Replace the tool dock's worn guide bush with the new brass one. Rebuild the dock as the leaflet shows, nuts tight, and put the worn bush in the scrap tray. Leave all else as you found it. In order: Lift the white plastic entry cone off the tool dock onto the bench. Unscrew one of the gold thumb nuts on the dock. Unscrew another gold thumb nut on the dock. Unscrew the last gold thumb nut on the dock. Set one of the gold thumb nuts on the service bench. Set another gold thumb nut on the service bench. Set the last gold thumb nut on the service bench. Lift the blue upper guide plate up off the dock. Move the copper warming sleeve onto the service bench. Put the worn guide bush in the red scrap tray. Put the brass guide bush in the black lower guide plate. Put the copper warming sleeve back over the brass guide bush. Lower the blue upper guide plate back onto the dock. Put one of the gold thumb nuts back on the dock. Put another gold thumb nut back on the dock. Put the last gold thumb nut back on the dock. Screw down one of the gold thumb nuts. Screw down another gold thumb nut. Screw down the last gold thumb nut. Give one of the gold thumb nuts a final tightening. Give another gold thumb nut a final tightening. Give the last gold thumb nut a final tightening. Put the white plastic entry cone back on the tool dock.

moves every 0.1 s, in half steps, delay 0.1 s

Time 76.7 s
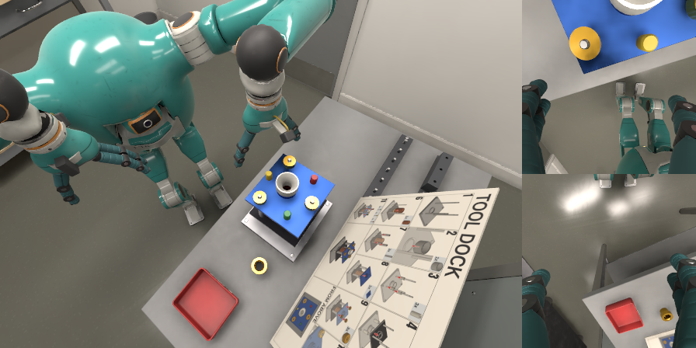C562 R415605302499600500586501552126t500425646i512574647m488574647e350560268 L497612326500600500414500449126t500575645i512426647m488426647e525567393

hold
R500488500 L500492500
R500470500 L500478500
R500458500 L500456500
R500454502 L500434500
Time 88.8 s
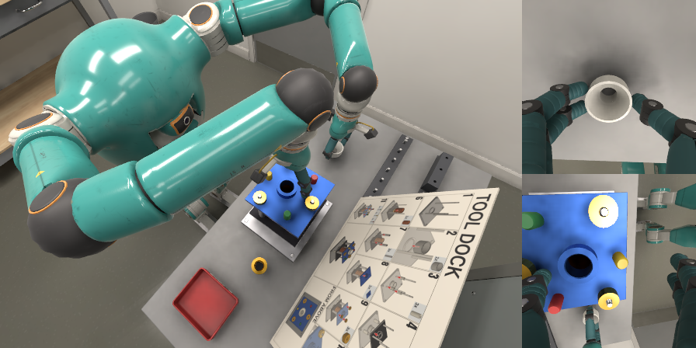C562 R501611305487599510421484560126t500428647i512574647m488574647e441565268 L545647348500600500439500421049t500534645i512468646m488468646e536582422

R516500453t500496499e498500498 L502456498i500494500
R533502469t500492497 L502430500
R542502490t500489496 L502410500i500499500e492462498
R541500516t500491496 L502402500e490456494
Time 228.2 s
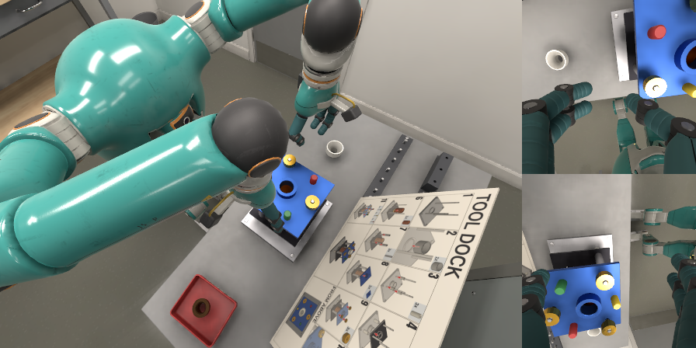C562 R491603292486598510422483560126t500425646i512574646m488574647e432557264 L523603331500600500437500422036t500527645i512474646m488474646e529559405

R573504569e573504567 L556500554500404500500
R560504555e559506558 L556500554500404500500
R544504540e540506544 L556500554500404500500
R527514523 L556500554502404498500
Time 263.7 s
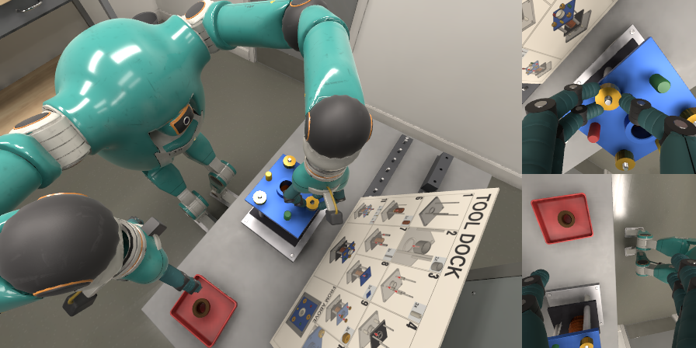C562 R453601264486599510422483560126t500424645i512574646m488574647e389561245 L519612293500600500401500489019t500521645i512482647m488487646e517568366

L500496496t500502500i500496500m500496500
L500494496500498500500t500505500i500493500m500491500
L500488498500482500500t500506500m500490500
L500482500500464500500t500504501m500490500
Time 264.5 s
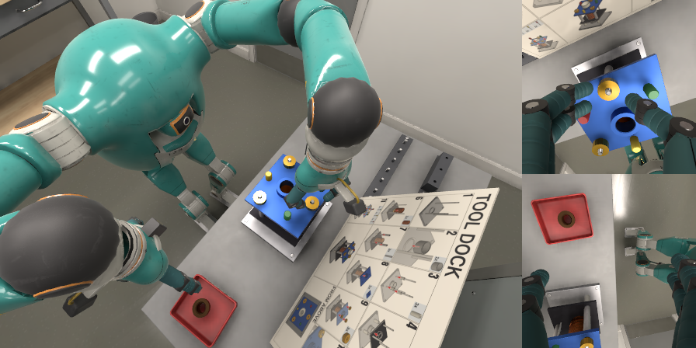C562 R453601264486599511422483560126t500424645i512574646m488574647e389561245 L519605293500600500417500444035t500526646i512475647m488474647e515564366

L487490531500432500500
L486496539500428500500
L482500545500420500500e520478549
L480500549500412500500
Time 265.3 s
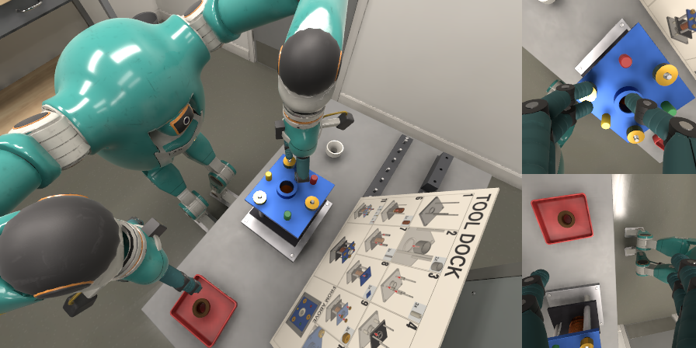C562 R453601264486599511422483560126t500424645i512574646m488574647e389561245 L511604312500600500524499403034t500526646i512475647m488475647e522556385

L487508531500426500500e499480530
L491518522500420500500e499486522
L497526512500424502500
L500526502500434500500
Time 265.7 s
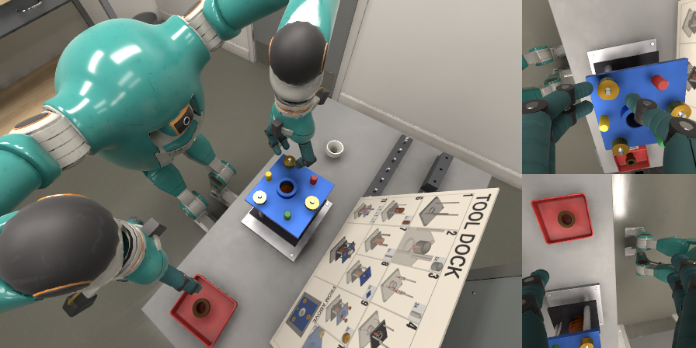C562 R453601264486599511422483560126t500424645i512574646m488574647e389561245 L509607317500600500573500431034t500526646i512475647m488475647e523553390

L500526500500456500500
L500524500500476500500
L500516500500488500500
L500506500
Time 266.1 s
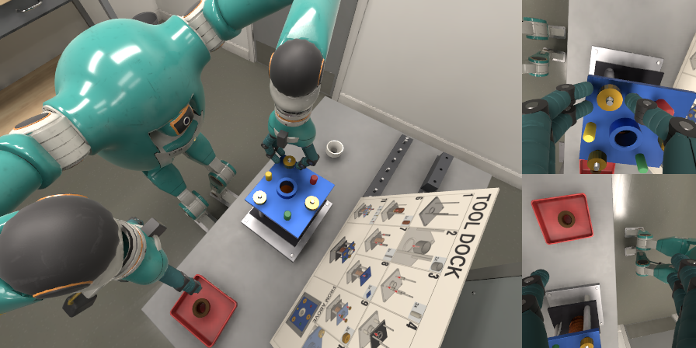C562 R453601264486599510422483560126t500424645i512574646m488574647e389561245 L509612317500600500587500450034t500526646i512475647m488475647e523554390

hold
hold
Lt500495500i500505500m500504500
Lt500494500i500506500m500505500
hold
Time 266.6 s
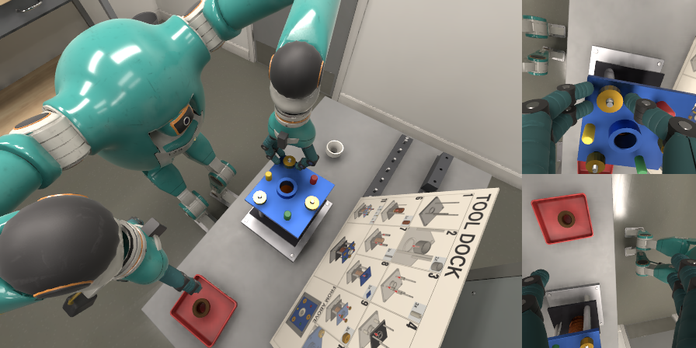C562 R453601264486599510422483560126t500424645i512574646m488574647e389561245 L509612317500600500587500450028t500523646i512478647m488477647e523554390

Li500506500m500505500
Lt500500499i500506500m500505500
Li500506500m500505500
Li500506500m500505500
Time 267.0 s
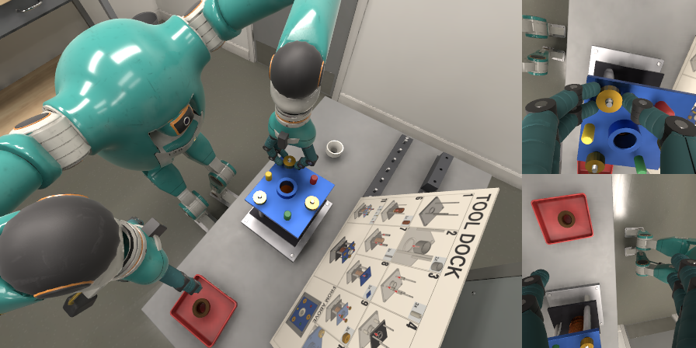C562 R453601264486599510422483560126t500424645i512574646m488574647e389561245 L509612317500600500587500450022t500523645i512484647m488483647e523554390

Li500501500m500505500
Lt500494499i500505498m500504499
Lt500481493i500514494m500512495
Lt500472487i500521490m500519491
Lt500478491i500517493m500516493
L500498500500508500500i500518493m500517493
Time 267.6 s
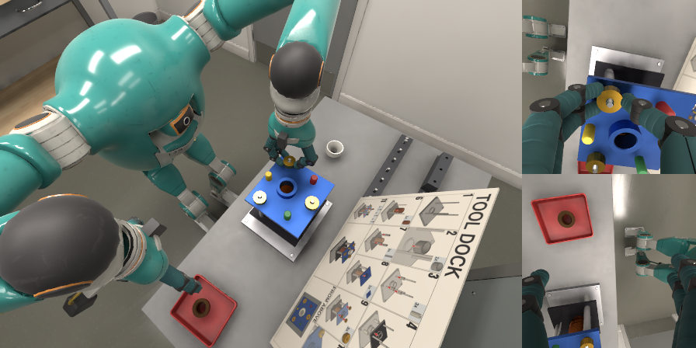C562 R453601264486599510422483560126t500424645i512574646m488574647e389561245 L509612317500600500587500450017t500520645i512487646m488485646e523554390

L500498500500548500500t500479491
L500498500500588500500
L500498498500606500500e508516498
L500498498500610500500
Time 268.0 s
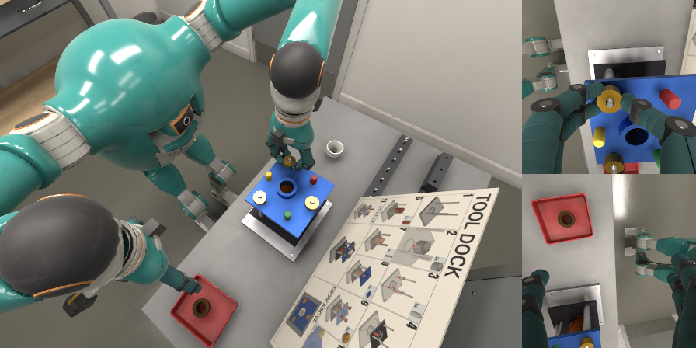C562 R453601264486599510422483560126t500424645i512574646m488574647e389561245 L509612317500600500557500418017t500520645i512487647m488485646e525557390

L498498498500612500500t500477490i500519491m500518492
L498498498500612500500t500475488i500521490m500520491
L498498498500612500500t500472486i500524488m500522489e508518496
L498498498500604500500t500471485i500525488m500523489
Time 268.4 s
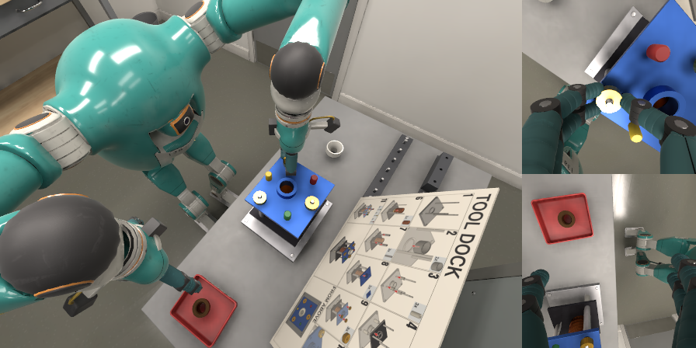C562 R453601264486599510422483560126t500424645i512574646m488574647e389561245 L509612317500600500476500403016t500519645i512487647m488485646e527561389

L498498500500564500500
L498498500500522502500
hold
hold
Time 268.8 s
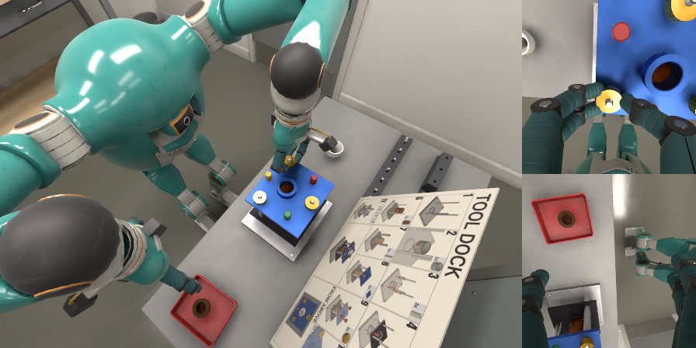C562 R453601264486599510422483560126t500424645i512574646m488574647e389561245 L509612317500600500441500419016t500519645i512487647m488486646e527563389

L498498498500542500500
L498498498500586500500e502508496
L498498500500600500500
L498498500500594500500
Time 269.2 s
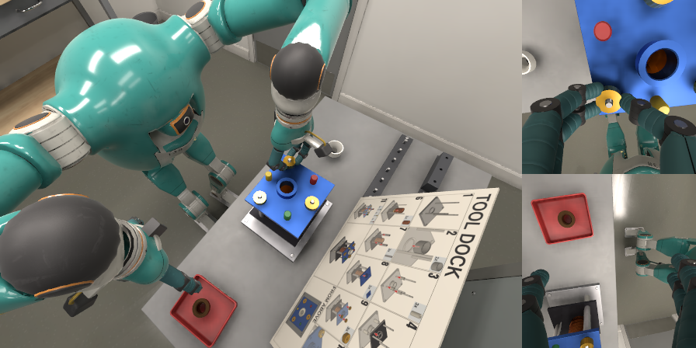C562 R453601264486599510422483560126t500424645i512574646m488574647e389561245 L509612317500600500414500449016t500519645i512487647m488485646e528565388

L498498500500560502500
hold
L498498500500504500500
hold
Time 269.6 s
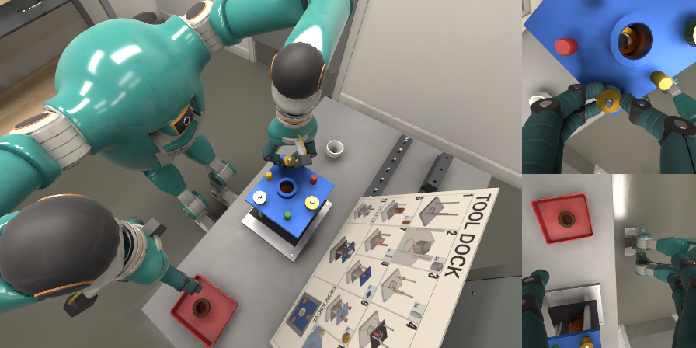C562 R453601264486599510422483560126t500424645i512574646m488574647e389561245 L509612317500600500402500482016t500519645i512486647m488485646e528566388

L498498500500508500500
L498498500500542500500
L498498500500572502500
L498498500500554502500
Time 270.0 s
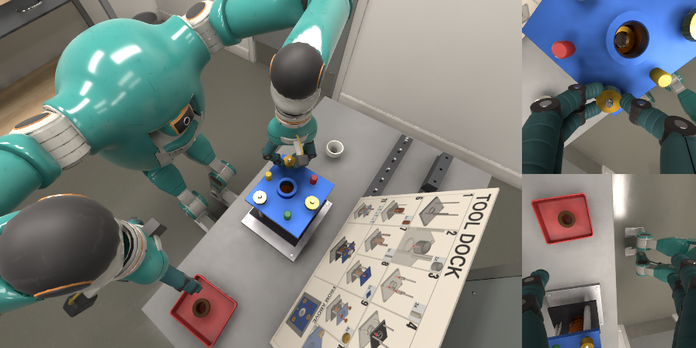C562 R453601264486599510422483560126t500424645i512574646m488574647e389561245 L509612317500600500400500503016t500519645i512486647m488485646e529568388

L498498500500520500500
hold
hold
L498496502t500478490i500520491m500519492
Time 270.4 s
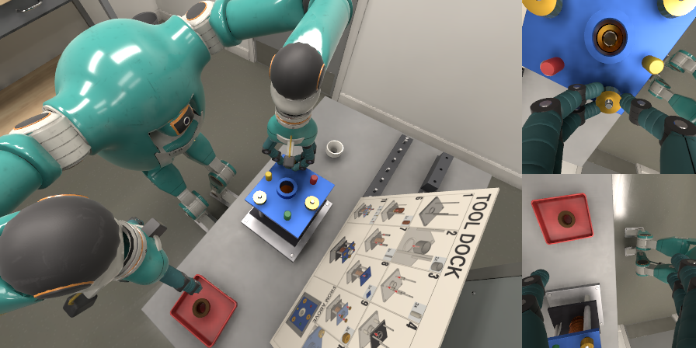C562 R453601264486598511422483560126t500424645i512574646m488574647e389561245 L509612317500600500402500518017t500520645i512486647m488484647e529568387

Lt500492498i500507498m500507498
Lt500501500i500499500m500499500
L498496502t500502500i500498500m500498500
L498494502t500503499i500498499m500497499
L500492500t500504499i500498499m500497499e496488502
L500480500t500512500i500485498m500487499
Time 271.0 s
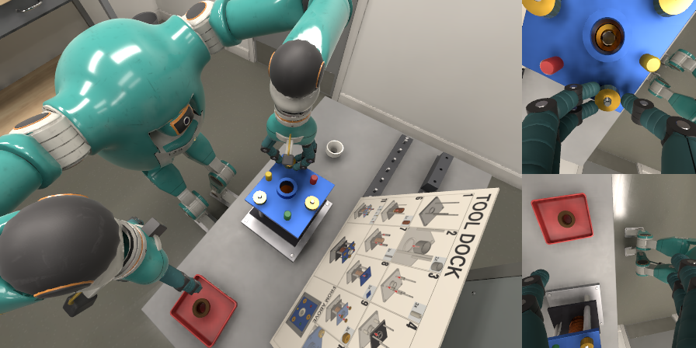C562 R453601264486599511422483560126t500424645i512574646m488574647e389561245 L509611317500600500402500519024t500523644i512482647m488481646e529567387

L502466500t500518501i500477499m500480500
L504462504500498500500t500514501i500481499m500483500
L510468508500492500500t500507500i500490500m500490500
L523480517500480500500t500502500m500497500
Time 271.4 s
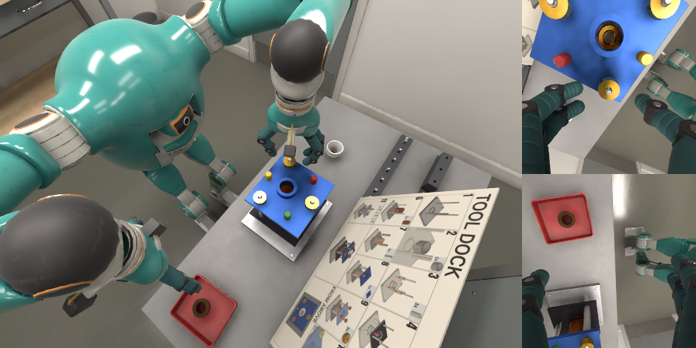C562 R453601264486599510422483560126t500424645i512574646m488574647e389561245 L510604318500600500401500516059t500539645i512462646m488463646e527564388

L535492529500468500500
L554498546500454500500
L571500559500440500500i500501500
L579500567500432500500
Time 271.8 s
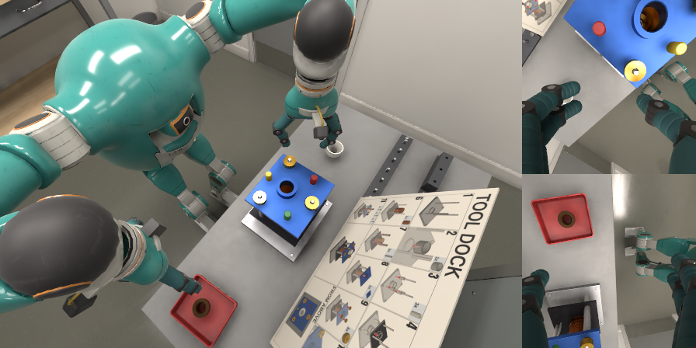C562 R453601264486599511422483560126t500424645i512574646m488574647e389561245 L521603327500600499402500482060t500539645i512461646m488462646e530564399

L581500567500430500500e509500570
L579502565502432500500e505500564
L575508561502434500500e502502558
L564534553500444500500
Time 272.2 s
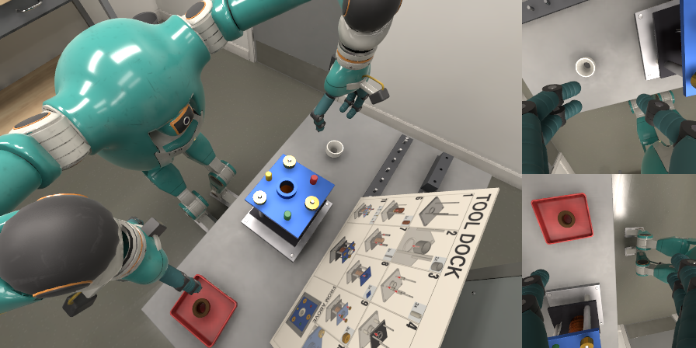C562 R453601264486599511422483560126t500424645i512574646m488574647e389561245 L538603342499600500424500435060t500539645i512462646m488462646e532564413

L550560542500458498500
L527582523500476498500
L508596508
L500600500
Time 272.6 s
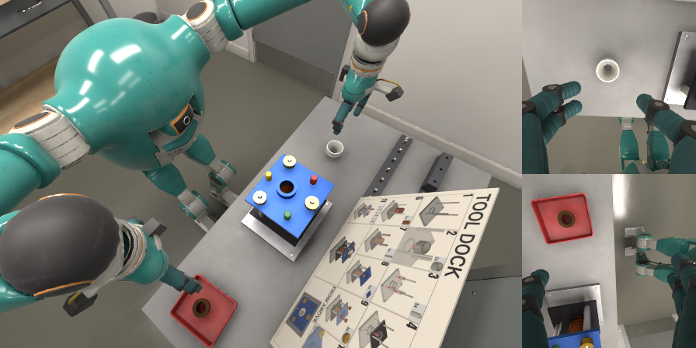C562 R453601264486599511422483560126t500424645i512574646m488574647e389561245 L545620347500600500439500420060t500539645i512462646m488462646e534571421

L500596500
R500500500 L500578500e506524500
L498554500e502510502
L498526500500500500500e502508500
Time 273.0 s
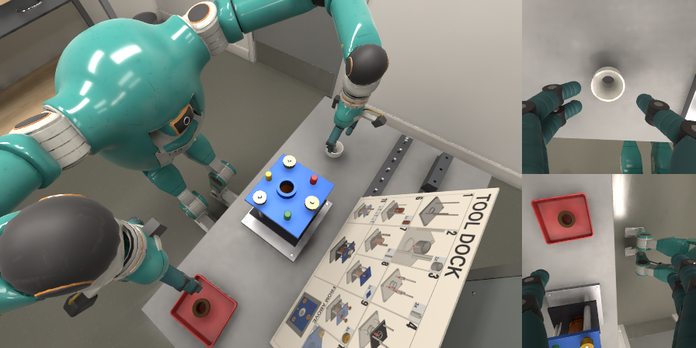C562 R453601264486598510422483560126t500424645i512574646m488574647e389561245 L545638347500600500439500421060t500539645i512462646m488462646e535577421

L500508500e502506498
hold
hold
L500516502
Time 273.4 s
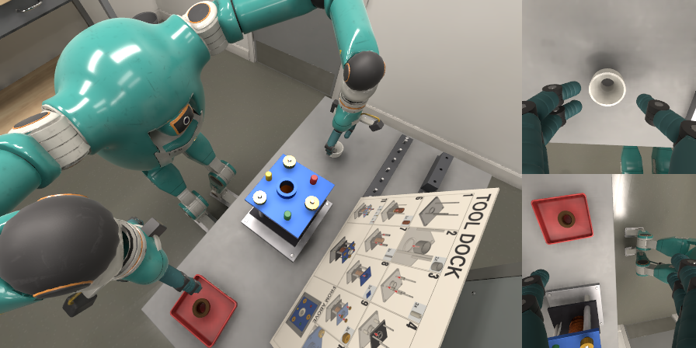C562 R453601264486599510422483560126t500424645i512574646m488574647e389561245 L545639347500600500439500421060t500539645i512462646m488462646e535578421

L502532504
L502540502
L500534500
L500522500
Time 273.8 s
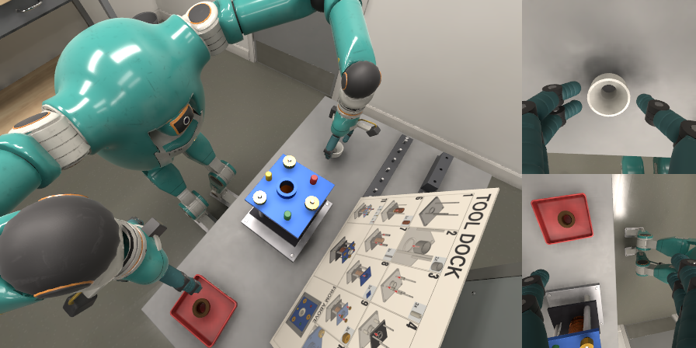C562 R453601264486599510422483560126t500424645i512574646m488574647e389561245 L546646348500600500439500421060t500539645i512462646m488462646e536581421

hold
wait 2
Lt500495500i500505500m500505500
hold
Lt500495500i500505500m500505500
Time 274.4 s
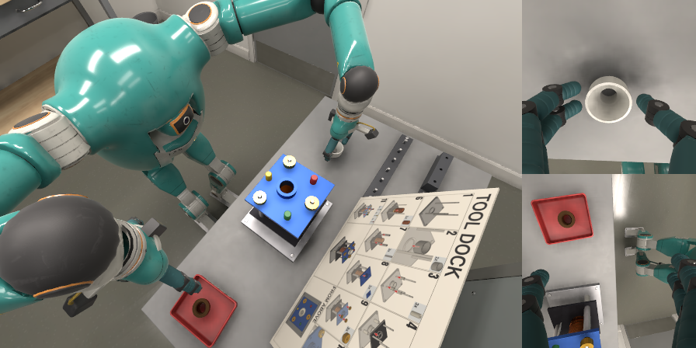C562 R453601264486599510422483560126t500424645i512574646m488574647e389561245 L546647348500600500439500421056t500537645i512464647m488464646e536581421

Lt500495500i500505500m500505500
Lt500495500i500505500m500505500
Lt500495500i500505500m500505500
Lt500495500i500505500m500505500
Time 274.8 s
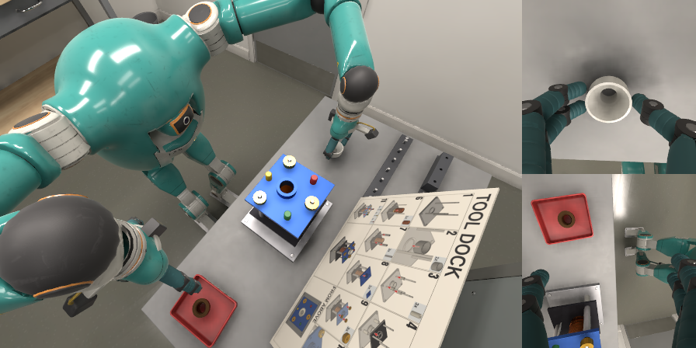C562 R453601264486599510422483560126t500424645i512574646m488574647e389561245 L546647348500600500439500421045t500531645i512469647m488470647e536581421

Lt500501500i500505500m500501500
Lt500491498i500507499m500507499
Lt500480494i500514496m500514496
Lt500471489i500519494m500520494
Li500520494m500520494
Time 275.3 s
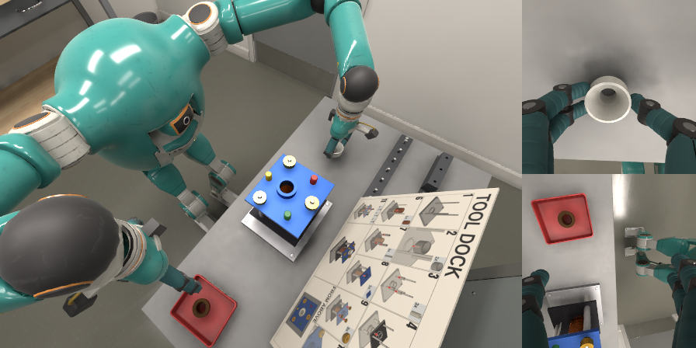C562 R453601264486599510422483560126t500424645i512574646m488574647e389561245 L546647348500600500439500421039t500529645i512472647m488472646e536581421

L500488500t500472489i500521493m500521493
L500468500t500473490i500522493
L500442500
L500416500e492464498
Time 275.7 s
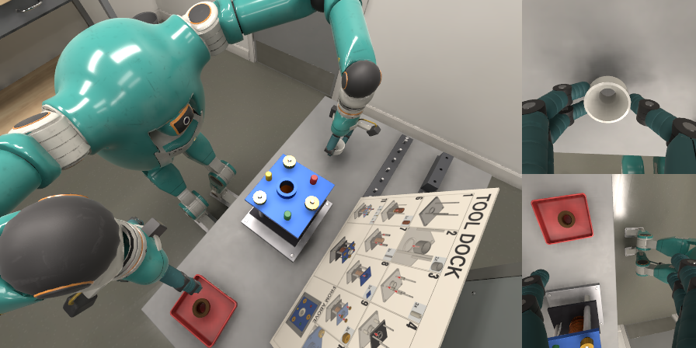C562 R453601264486599510422483560126t500424645i512574646m488574647e389561245 L546640348500600500439500421039t500528645i512472647m488472646e535579422

L500400500e490460498
L500394500e490460494
L500396498
L500396498
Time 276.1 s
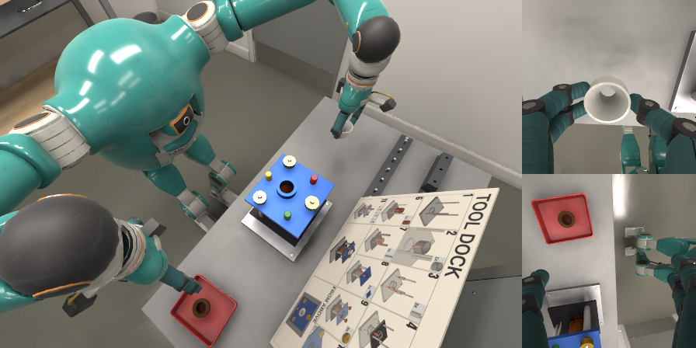C562 R453601264486599510422483560126t500424645i512574646m488574647e389561245 L546618348500600499439500421039t500528645i512472647m488472646e533570421

L494402492
L483410477
L466434457
L449462438e487472440
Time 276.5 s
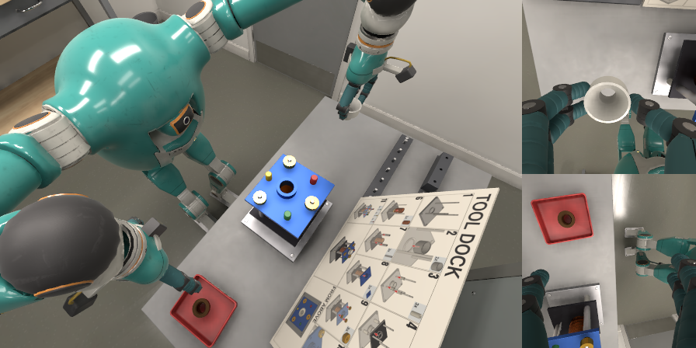C562 R453601264486599510422483560126t500424645i512574646m488574647e389561245 L542599343500600500439500421039t500528645i512472647m488472646e531563413

L439486427e487478434
L433496421e487486428
L433500421e483488425
L433502421
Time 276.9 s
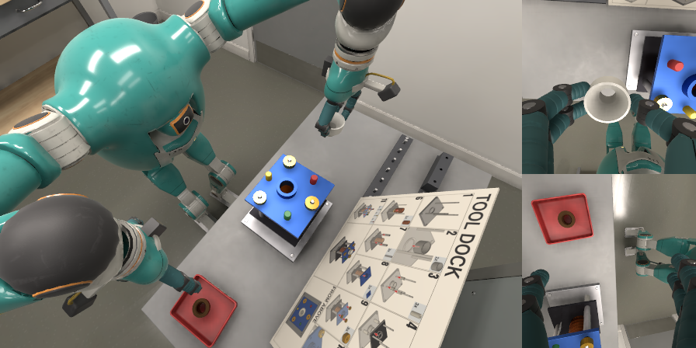C562 R453601264486598510422483560126t500424645i512574646m488574647e389561245 L528597326500600500439500421039t500528645i512472647m488472646e528559397

L432500419
L432498419
L437500427
L447500436
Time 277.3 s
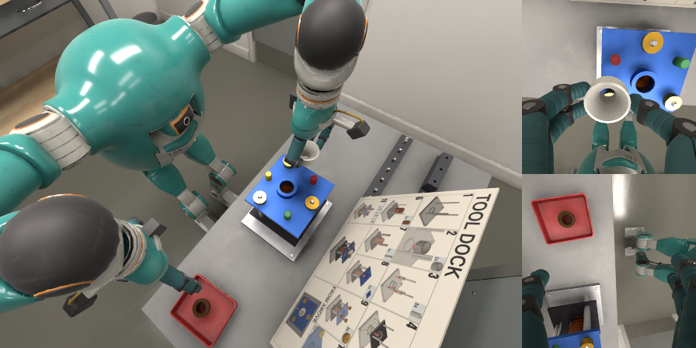C562 R453601264486599510422483560126t500424645i512574646m488574647e389561245 L513597309500600500439500421039t500528645i512472647m488472646e521558380

L460504454
L477510473
L489520486
L498528496
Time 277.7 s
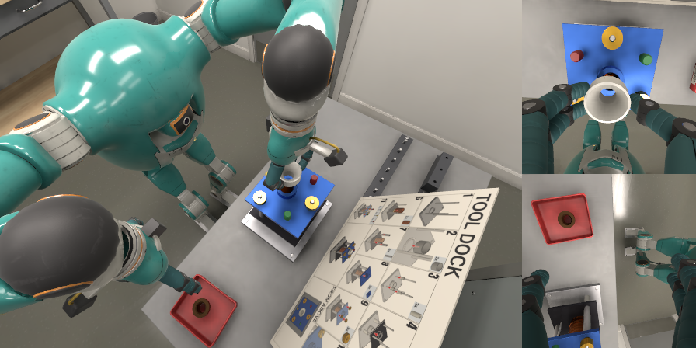C562 R453601264486599510422483560126t500424645i512574646m488574647e389561245 L507599301500600500439500421039t500528645i512472647m488472646e518559373

L500526500
hold
L500502500
hold
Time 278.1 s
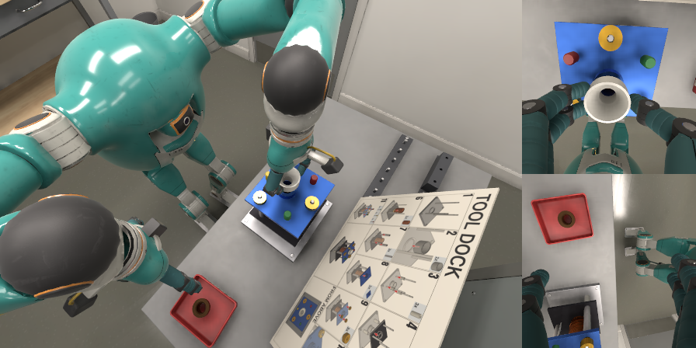C562 R453601264486599510422483560126t500424645i512574646m488574647e389561245 L507603301500600500439500421039t500528645i512472647m488472646e519560373

hold
L500508500
L498518500e502500504
L500522500
L500520500
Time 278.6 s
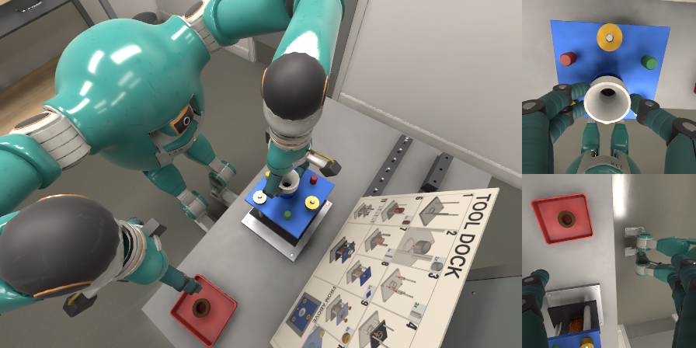C562 R453601264486599510422483560126t500424645i512574646m488574647e389561245 L507606301500600500439500421039t500528645i512472647m488472646e519561373

L500520500
L500518500
L500510500
L500504500
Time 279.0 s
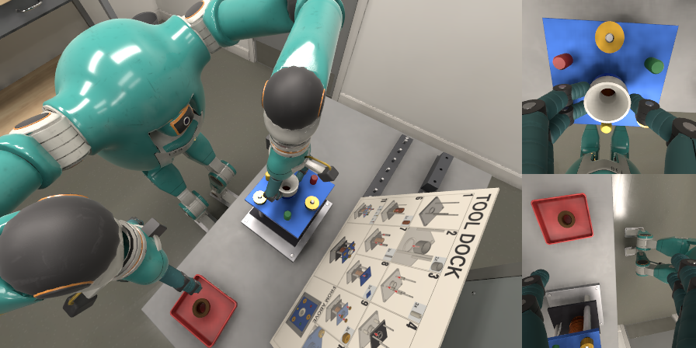C562 R453601264486599510422483560126t500424645i512574646m488574647e389561245 L507609301500600500439500421039t500528645i512472647m488472646e520562374

L500502500
hold
Lt500480494i500517495m500516496
L500500500t500493499i500506499m500506499
Lt500501500i500499500m500499500
Lt500502500i500498500m500498500
L500500500t500503500i500497500m500497500
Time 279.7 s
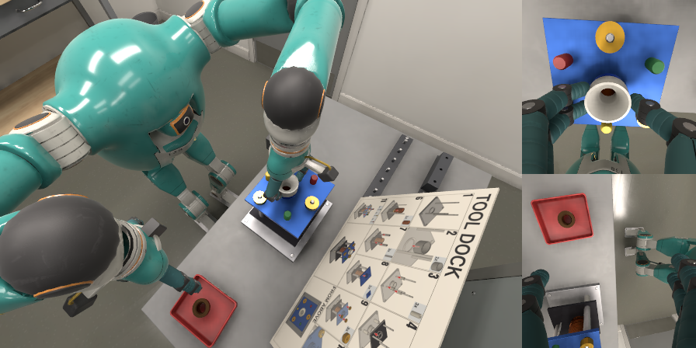C562 R453601264486599510422483560126t500424645i512574646m488574647e389561245 L507609301500600500439500421042t500530645i512471647m488471646e520562374

L500498500t500503500i500496500m500496500
L500494500t500512500i500488500m500488500
L500480500t500512500i500488500m500488500
L500464500
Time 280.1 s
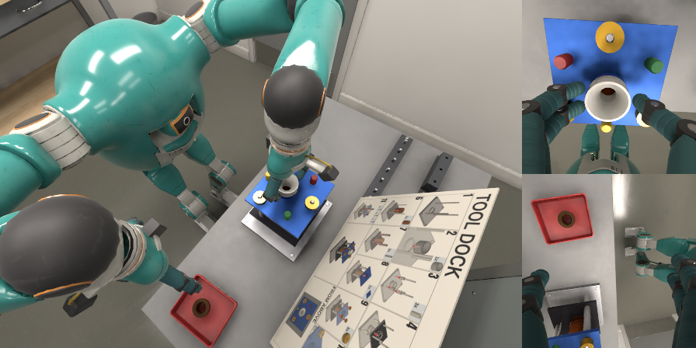C562 R453601264486599510422483560126t500424645i512574646m488574647e389561245 L507607301500600500439500421061t500540646i512461647m488461647e520562373

L500450502500498500500
L504442506500494500500
L513446521500482500500
L524458541500468500500
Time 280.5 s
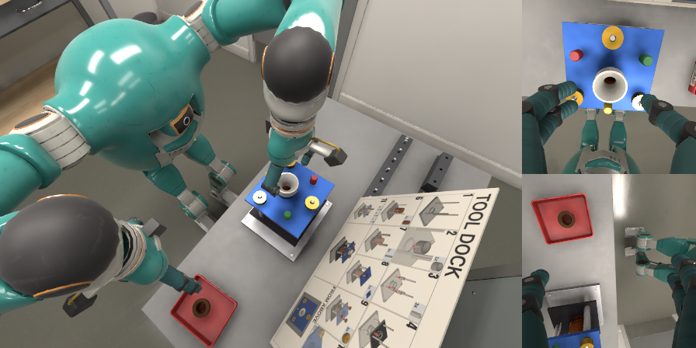C562 R453601264486599511422483560126t500424645i512574646m488574647e389561245 L508595303500600500444500417069t500544645i512457647m488457646e518557375

L537476558500454500500
L545490572500444500500
L549494580500438500500
L550494584500436500500e522488587
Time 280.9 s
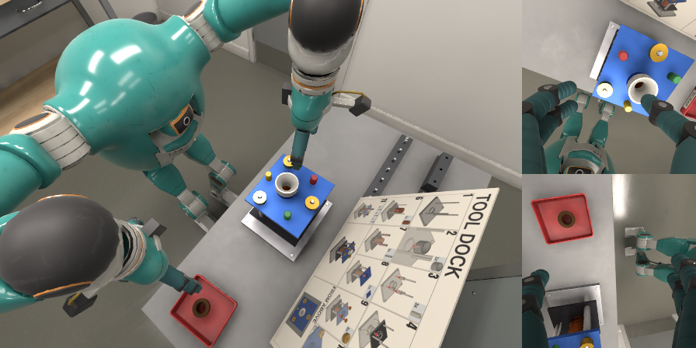C562 R453601264486599511422483560126t500424645i512574646m488574647e389561245 L517592318500600499482499402069t500544645i512457647m488457646e523555390

L550494586500436500500
L548494582502436500500
L539498562502450500500
L526498543500466500500
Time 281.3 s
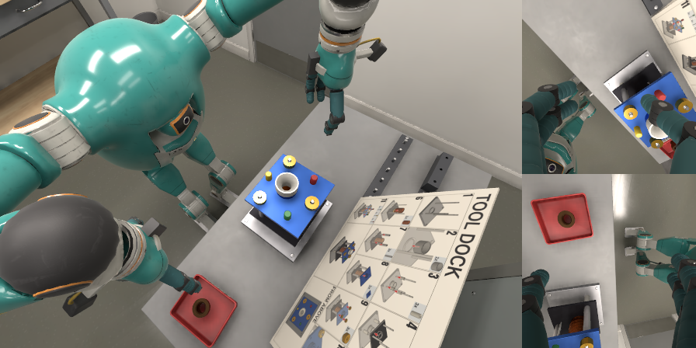C562 R453601264486599510422483560126t500424645i512574646m488574647e389561245 L527591336500600499527499404069t500544645i512457647m488457646e526554407

L513498521500482500500
hold
hold
hold
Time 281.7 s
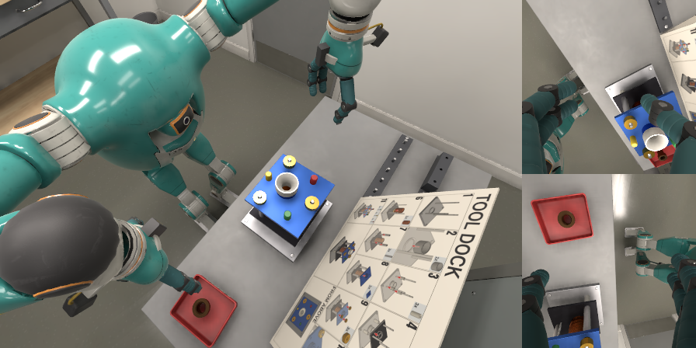C562 R453601264486599511422483560126t500424645i512574646m488574647e389561245 L529591338500600499535499406069t500544645i512457647m488457646e527554410

L500500500
hold
hold
hold
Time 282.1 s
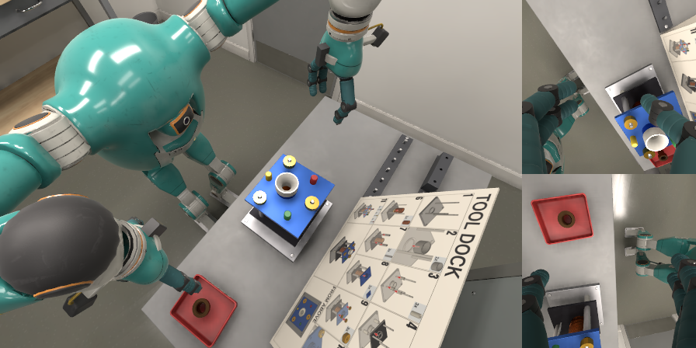C562 R453601264486599510422483560126t500424645i512574646m488574647e389561245 L529591338500600499534499406069t500544645i512457647m488457646e527554410

hold
hold
hold
hold
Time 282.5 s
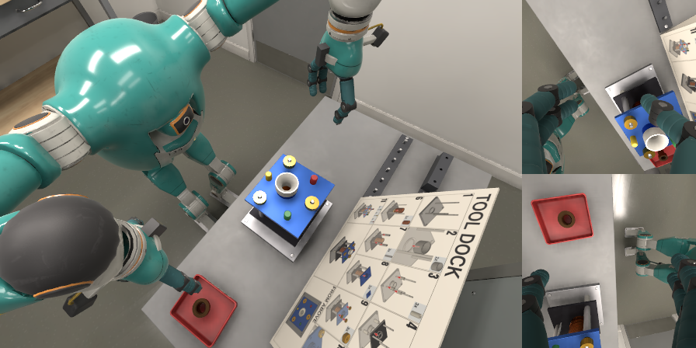C562 R453601264486599510422483560126t500424645i512574646m488574647e389561245 L529591338500600499534499406069t500544645i512457647m488457646e527554410

done
